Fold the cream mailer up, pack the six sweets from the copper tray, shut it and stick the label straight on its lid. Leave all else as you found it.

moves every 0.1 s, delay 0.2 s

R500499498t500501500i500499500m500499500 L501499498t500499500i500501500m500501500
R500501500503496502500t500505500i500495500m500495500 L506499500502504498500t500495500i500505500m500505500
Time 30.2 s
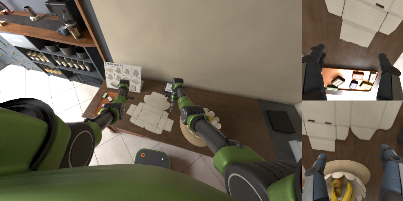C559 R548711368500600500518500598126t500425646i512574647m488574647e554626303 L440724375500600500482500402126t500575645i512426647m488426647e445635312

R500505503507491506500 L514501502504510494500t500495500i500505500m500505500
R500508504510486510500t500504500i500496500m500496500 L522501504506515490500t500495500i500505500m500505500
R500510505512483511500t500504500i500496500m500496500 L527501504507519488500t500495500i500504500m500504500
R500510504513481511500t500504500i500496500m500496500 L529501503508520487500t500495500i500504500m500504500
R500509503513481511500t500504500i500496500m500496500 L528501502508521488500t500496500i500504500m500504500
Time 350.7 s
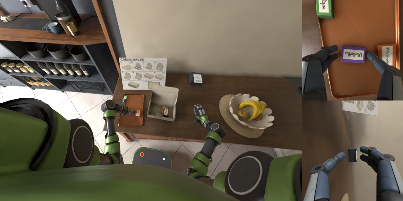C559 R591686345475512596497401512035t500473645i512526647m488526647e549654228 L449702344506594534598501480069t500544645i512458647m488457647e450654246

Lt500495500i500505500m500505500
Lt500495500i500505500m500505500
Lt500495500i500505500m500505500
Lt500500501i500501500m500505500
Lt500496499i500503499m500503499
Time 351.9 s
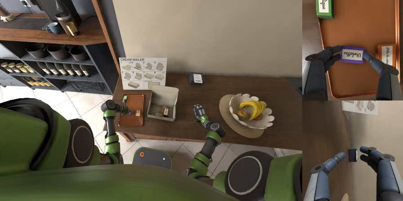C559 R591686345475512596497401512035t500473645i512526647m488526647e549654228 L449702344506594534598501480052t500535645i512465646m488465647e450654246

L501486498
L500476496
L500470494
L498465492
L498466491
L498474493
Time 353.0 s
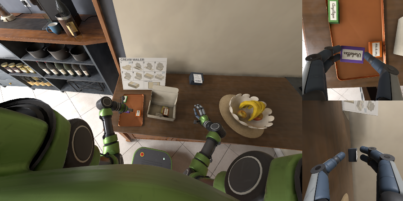C559 R591686345475512596497401512035t500473645i512526647m488526647e549654228 L449687342506594534598501480052t500535645i512465646m488465647e450654245

L532495506499486500500
L545493510500480500500
L548492510501477500500
L549492511501476500500
L550492509501476500500
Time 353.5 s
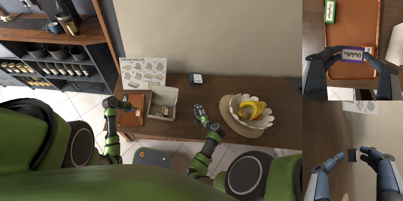C559 R591686345475512596497401512035t500473645i512526647m488526647e549654228 L458686344501594533600501495052t500535645i512465646m488465646e449654244

L554492506502477499500
L559492500502477499500
L564493493503479499500
L567494488503480500500
L569496488503481500500
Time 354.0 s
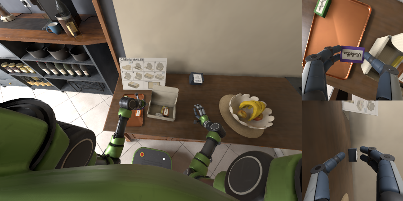C559 R591686345475512596497401512035t500473645i512526647m488526647e549654228 L479683347489594532596502527052t500535645i512465646m488465646e444654244

L569499494503481500500
L563509506502483499500
L553520516501485499500
L536532520499490498500
L520538519498495497500
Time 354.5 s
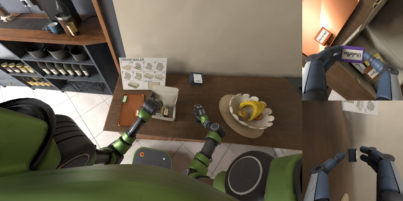C559 R591686345475512596497401512035t500473645i512526647m488526647e549654228 L505684346480593531586502551052t500535645i512465646m488465646e446655255

L507535513498498497500
L501529508498500498500
L499523503
L499520501
L499514500
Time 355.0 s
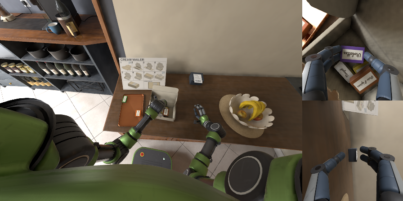C559 R591686345475512596497401512035t500473645i512526647m488526647e549654228 L512698352480594527582501557052t500535645i512465646m488465647e453654262

hold
L499502499
hold
hold
hold
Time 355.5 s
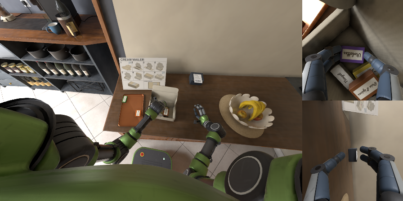C559 R591686345475512596497401512035t500473645i512526647m488526647e549654228 L512702352480594527582501557052t500535645i512465646m488465647e452654262

Lt500491499i500508499m500508499
Lt500499500i500501500m500501500
Lt500501500i500498500m500498500
Lt500502500i500497500m500497500
Lt500503500i500496500m500496500
Lt500506500i500495500m500495500
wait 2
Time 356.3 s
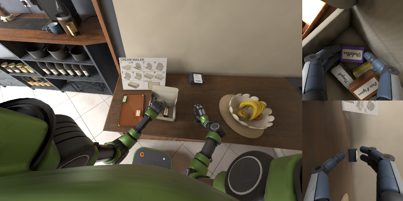C559 R591686345475512596497401512035t500473645i512526647m488526647e549654228 L512702352480594527582501557058t500537645i512462646m488462647e452654262

hold
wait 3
L499493499
L498481498
L497466494502499501500
L494454487503499502500
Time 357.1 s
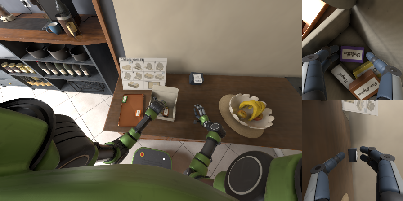C559 R591686345475512596497401512035t500473645i512526647m488526647e549654228 L512701352480594527582501557067t500542645i512459646m488458647e452654262

L484453480504496502500
L467460474502492502500
L450473478500487501500
L437485489499485500500
L432494503498483499500
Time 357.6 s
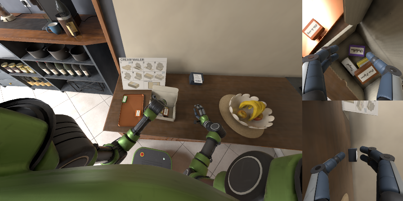C559 R591686345475512596497401512035t500473645i512526647m488526647e548654228 L506685346477593529580501561067t500543645i512459646m488458647e447655256

L430500513498483498500
L432503522498483498500
L434505528498483498500
L437505535498482498500t500501501
L440505540498482497500
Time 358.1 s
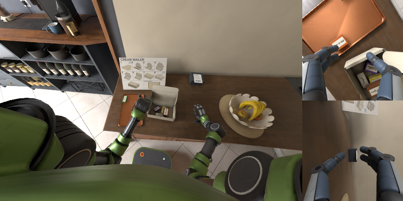C559 R591686345475512596497401512035t500473645i512526647m488526647e549654228 L480683348474594521564501577067t500542645i512459646m488458647e445655250

L442506544499482497500
L443505546499482497500
L444505546499482497500
L443505546499482497500
L452505538499485498500
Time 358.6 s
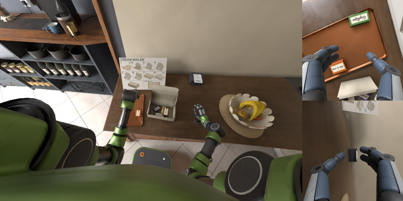C559 R591686345475512596497401512035t500473645i512526647m488526647e549654228 L456686365474596511543501590068t500544646i512459646m488458647e448655262

L469503524
hold
hold
L499499500
hold
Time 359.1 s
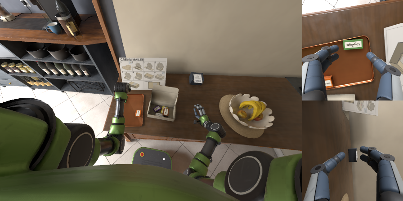C559 R591686345475512596497401512035t500473645i512526647m488526647e549654227 L442687376475597506529501596068t500544646i512459646m488458647e448653271

L499502500t500504500i500495500m500495500
L497513501t500511500i500488500m500488500
L494525501501499500500
L492533501
L491533501
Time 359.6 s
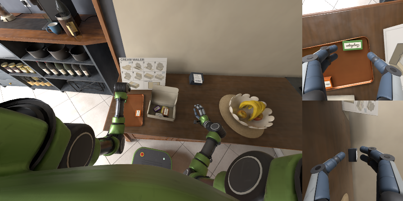C559 R591686345475512596497401512035t500473645i512526647m488526647e549654227 L441689377475597506528501596082t500550646i512451647m488451647e448653271

L493529501
L495524501
L497516500501500500500
hold
hold
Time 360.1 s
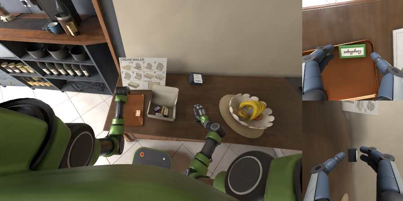C559 R591686345475512596497401512035t500473645i512526647m488526647e549654228 L438701377475597507527501596090t500554646i512447646m488447647e447654270

hold
Lt500502499
hold
Lt500496500i500506501m500505500
Lt500495500
Lt500494500m500505500
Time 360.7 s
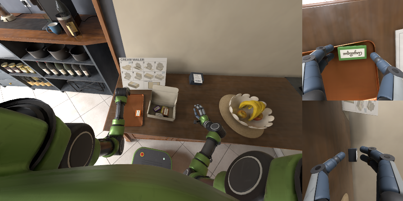C559 R591686345475512596497401512035t500473645i512526647m488526647e549654228 L438702378475597507527500596089t500553645i512447646m488447647e447654270

Lt500495500i500506500m500505500
Lt500495500m500505500
Lt500495500m500505500
Lt500495500i500506501m500505500
Lt500495500i500507501m500505500
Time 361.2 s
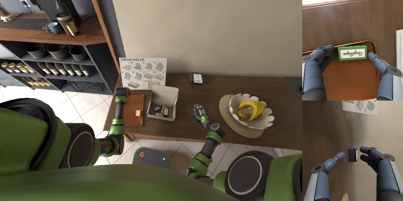C559 R591686345475512596497401512035t500473645i512526647m488526647e549654228 L438702377475596507527501596076t500545645i512449646m488455647e447654271

Lt500495500m500505500
Lt500500501m500501500
Lt500501500m500499500
hold
Lt500497500i500503501m500503500
Lt500489499i500509501m500508500
Lt500483497i500514500m500514499
Lt500483496i500517499m500515498
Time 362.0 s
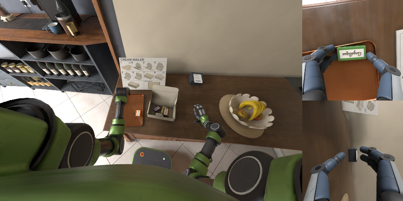C559 R591686345475512596497401512035t500473645i512526647m488526647e549654228 L438702377475596507527501596071t500542646i512450646m488457647e447654271

Lt500483496i500515499m500520497
Lt500483497
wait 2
L500495499
L500489499
L502479499
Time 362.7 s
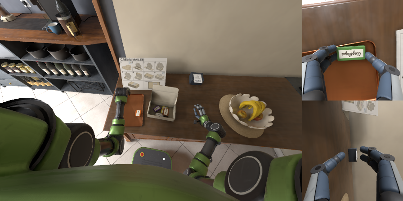C559 R591686345475512596497401512035t500473645i512526647m488526647e549654228 L438702377475597507527501596065t500538645i512454646m488457647e447654271

L503471498
L505465497
L505465497
L504474498
hold
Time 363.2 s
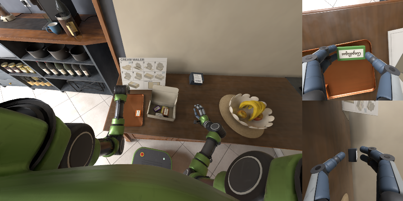C559 R591686345475512596497401512035t500473645i512526647m488526647e549654228 L439693377475597507527500596065t500538645i512454646m488458647e447654270

hold
L500498499
hold
hold
L518497485501506501500
L536496470501511502500
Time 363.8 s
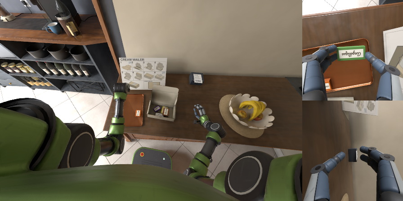C559 R591686345475512596497401512035t500473645i512526647m488526647e549654227 L440688377475597507527500596065t500538645i512454646m488458647e448653271

L551494458501516503500
L555492455502517503500
L556493454502518503500
L557494453502518503500
L559494455501518503500
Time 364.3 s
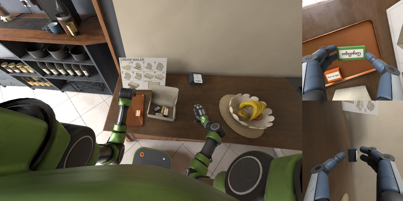C559 R591686345475512596497401512035t500473645i512526647m488526647e549654228 L457686363473595514545499589065t500538645i512454646m488458647e447655258

L560493459501518502500
L563493465500517501500
L565495471499516499500
L569496476498515498500
L571498482498515498500
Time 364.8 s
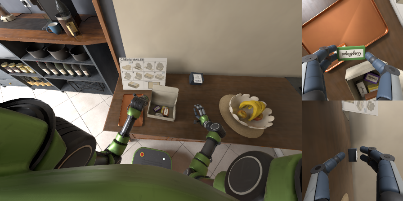C559 R591686345475512596497401512035t500473645i512526647m488526647e549654228 L482684348475594522565500576065t500538645i512454646m488458647e444655250

L572500492498516498500
L570505504498516498500
L557516517497513497500
L541527524496510496500
L523531521496506496500
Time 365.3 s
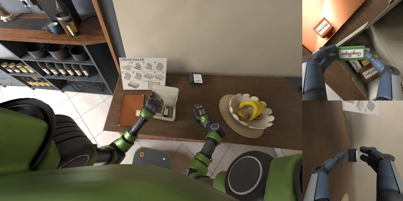C559 R591686345475512596497401512035t500473645i512526647m488526647e549654228 L507684345480595524578500562065t500538645i512454646m488458647e448655257

L510528513497503497500
L502523506
L499520502
L499514500500500499500
hold
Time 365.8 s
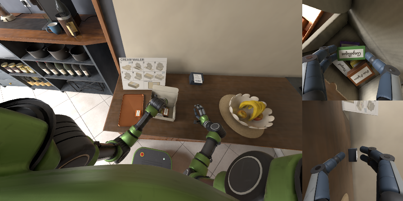C559 R591686345475512596497401512035t500473645i512526647m488526647e549654228 L515696351485597521583500556065t500538645i512454646m488458647e454654264

hold
hold
Lt500487499i500510500m500514499
Lt500496500i500503500m500505500
Lt500501500i500499500m500499500
Lt500502500i500498500m500498500
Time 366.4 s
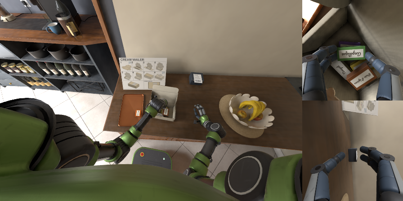C559 R591686345475512596497401512035t500473645i512526647m488526647e549654228 L515698352485597521582500557065t500538645i512454646m488458647e454654264

Lt500503500i500497500m500497500
Lt500503500i500496500m500496500
Lt500508500i500495500m500495500
Li500498500m500498500
Li500502500
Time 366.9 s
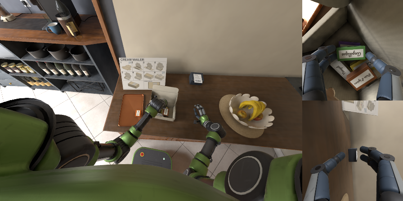C559 R591686345475512596497401512035t500473645i512526647m488526647e549654228 L515698352486597521582500557072t500542645i512451646m488454647e454654264

Li500504500
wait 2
L499498499
L499488499
L498476496501500501500
L494463487504501502500
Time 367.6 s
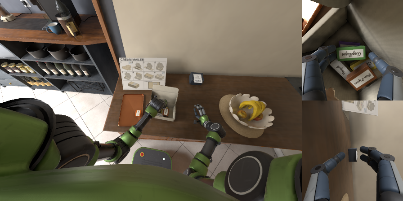C559 R591686345475512596497401512035t500473645i512526647m488526647e549654228 L515698351486597521582500557080t500549645i512452646m488452647e454654264

L486459477506503504500
L469465472507507505500
L452476475507510505500
L439488486505513503500
L433496499502513501500
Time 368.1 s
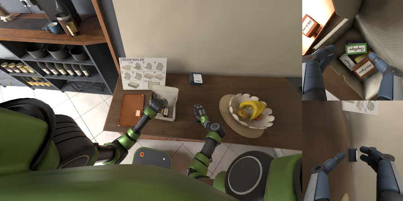C559 R591686345475512596497401512035t500473645i512526647m488526647e548654228 L510685345483594528585500553080t500549645i512452646m488452647e447655256

L432500510500514500500
L435503514498514500500
L443505509497516500500
L453506501496519500500
L466506492496521499500
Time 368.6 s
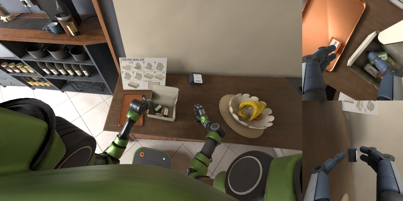C559 R591686345475512596497401512035t500473645i512526647m488526647e549654228 L487683346487594532593500538080t500549645i512452646m488452647e443654246

L476507485495523499500
L484508480495523499500
L488509479495522500500
L493506484496516500500
hold
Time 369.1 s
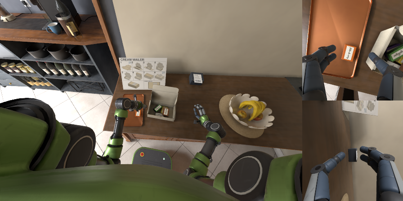C559 R591686345475512596497401512035t500473645i512526647m488526647e549654228 L472687342498596529600500507080t500549645i512452646m488452647e446654242

hold
hold
hold
L497512499500501500500t500495500i500505500m500504500
L495524500500502500500t500494500i500506500m500511500
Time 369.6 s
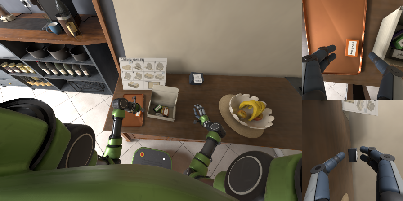C559 R591686345475512596497401512035t500473645i512526647m488526647e549654228 L471688339501597526600500496080t500549645i512452646m488452647e446654242

L494532500i500506500
L496531500t500495500i500505500m500505500
L497527500500501500500t500495500i500505500m500503500
L498522501t500495500m500503500
L497515501t500497500m500501500
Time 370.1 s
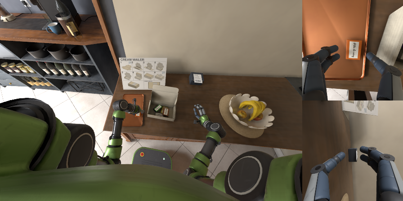C559 R591686345475512596497401512035t500473645i512526647m488526647e549654228 L470696340502597526600500494066t500543645i512458646m488461647e446654241

L495509501t500494500i500505500m500505500
L494504500t500500501i500501500m500499500
L495502500t500501500m500499500
Lm500497500
Lm500496500
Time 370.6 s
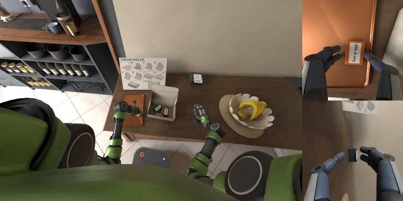C559 R591686345475512596497401512035t500473645i512526647m488526647e549654228 L468702340502597526600500494056t500537646i512463646m488465646e447654241

hold
Lm500495501
Lm500495501
hold
L498501499500500500500t500495500i500505500m500504501
hold
Lt500495500i500505500m500505500
L500501499t500495500i500505500m500505500
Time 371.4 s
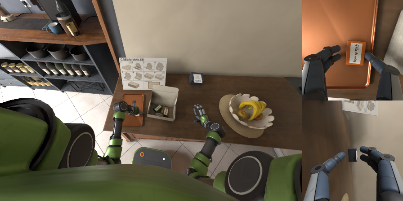C559 R591686345475512596497401512035t500473645i512526647m488526647e549654228 L468703341501597526600500494057t500538645i512464646m488464646e447654241

Lt500495500i500505500m500505500
Lt500495500i500505500
Lt500495500i500505500m500505500
Lt500501500i500499500m500505500
Lt500501500
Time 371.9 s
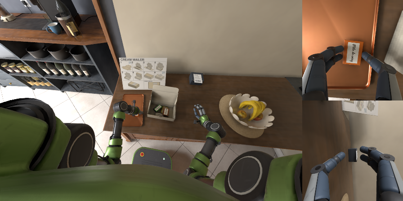C559 R591686345475512596497401512035t500473645i512526647m488526647e549654228 L468702341501597525600501494043t500530646i512471647m488468646e447654241

Lt500499500i500501500m500500501
Lt500491498i500506499m500505499
Lt500485496i500511498m500510498
Lt500482494i500515496m500514496
Lm500514497
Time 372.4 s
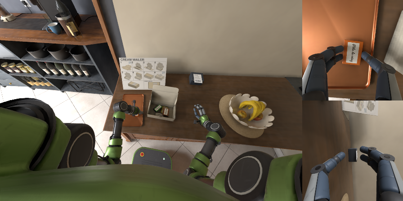C559 R591686345475512596497401512035t500473645i512526647m488526647e549654228 L468702341501597525600500494040t500528645i512471647m488470646e447654241

L500500499i500515496
L500495499m500514497
L500488498
L500478497
L500470496
L499465494
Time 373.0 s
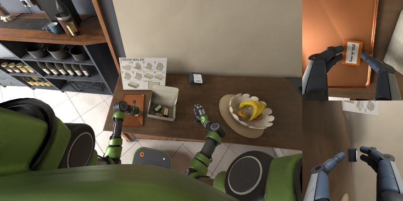C559 R591686345475512596497401512035t500473645i512526647m488526647e549654228 L468702340501597525600500493039t500527645i512471646m488470646e447654241

L499465493
L499474494
hold
hold
hold
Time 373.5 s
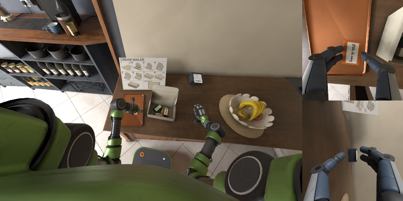C559 R591686345475512596497401512035t500473645i512526647m488526647e549654228 L468689339502597526600500494039t500527645i512471646m488470646e447654241

hold
L514492515504503500500
L529486527508505499500
L547484526509506499500
L559488513508506499500
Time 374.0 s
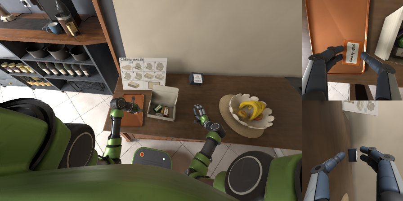C559 R591686345475512596497401512035t500473645i512526647m488526647e549654228 L471687342502596528600500491039t500527645i512471646m488470646e447654244

L568491497506505499500
L572493487504504499500
L573495483502503499500
L574498485500503499500
L574500491498503499500
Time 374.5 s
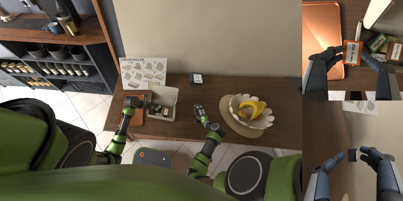C559 R591686345475512596497401512035t500473645i512526647m488526647e549654228 L496683343504593536599501485039t500527645i512471646m488470646e445655250

L573502497496502500500
L569506504493502500500
L561510509491501501500
L542515510492501500500
L523519507495501500500
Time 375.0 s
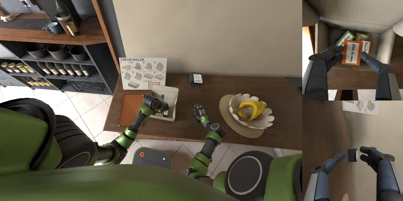C559 R591686345475512596497401512035t500473645i512526647m488526647e549654228 L525685343504595529598501482039t500527645i512471646m488470646e453654264

L508521503
L500521500
L499514499
hold
hold
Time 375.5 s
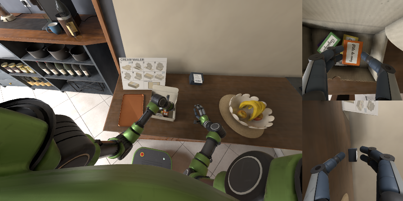C559 R591686345475512596497401512035t500473645i512526647m488526647e549654228 L531693345504597525598500482039t500527645i512471646m488470646e457653268

Lt500485496i500516496m500515497
L499500499
hold
hold
hold
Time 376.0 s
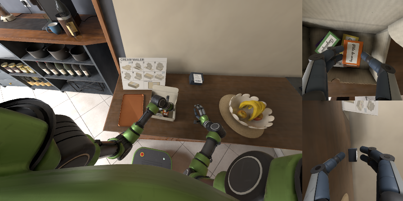C559 R591686345475512596497401512035t500473645i512526647m488526647e549654228 L531693345505597525598500482039t500528645i512472646m488471646e457654268

L499499499
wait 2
Lt500492498i500508498m500507498
Lt500499500i500501500m500501500
Lt500501500i500498500m500498500
Lt500502500i500497500m500497500
Lt500503500i500496500m500496500
Lt500507500i500495500m500495500
Lt500506500
Lm500498500
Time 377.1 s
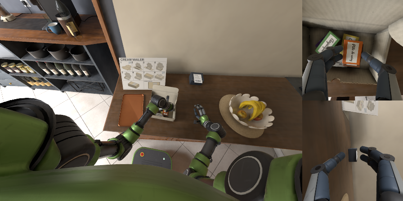C559 R591686345475512596497401512035t500473645i512526647m488526647e549654228 L530693345505597525598500482047t500532645i512468647m488467647e457654268

hold
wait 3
L499496499
L498489499
L498486499
L499489499
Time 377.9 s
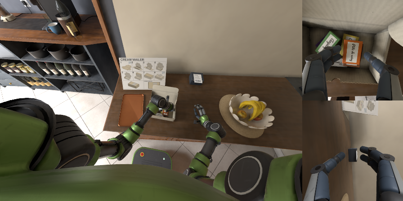C559 R591686345475512596497401512035t500473645i512526647m488526647e549654228 L530692344504597525598500481055t500537645i512465647m488464647e457654268

hold
hold
hold
L499498499
R499495499e500497500 L499495499e500497500
R499489499e500490500 L499489499e500490500
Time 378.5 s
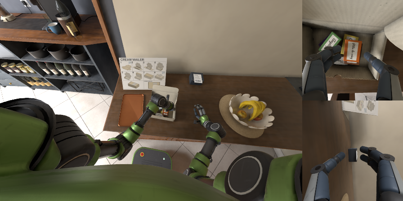C559 R591686345475512596497401512035t500473645i512526647m488526647e549654228 L530690344505597525598500482055t500537645i512465647m488464647e457653268

R499480499e500481500 L499481499e500481500
R499472499e500475500 L499472499e501474501
R500465499e500472500 L499465499e501471502
R500466499e500472500 L500466499e501471501
R500468499e501472501 L500469499e501472501
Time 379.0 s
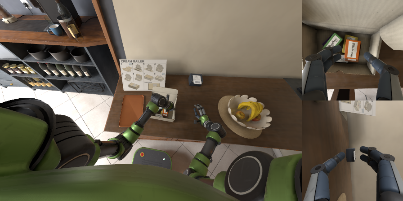C559 R591685345475512596497401512035t500473645i512526647m488526647e548655227 L530689344505597525598500481055t500537645i512465647m488464647e457655268

R499471500e501472501 L500472499e501472501
R499471500e500472500 L499471499e501472501
R499471499e500472500 L499471499e500472501
R499471499e500472500 L499471499e500472501
R499472499e500472500 L499472499e500472501
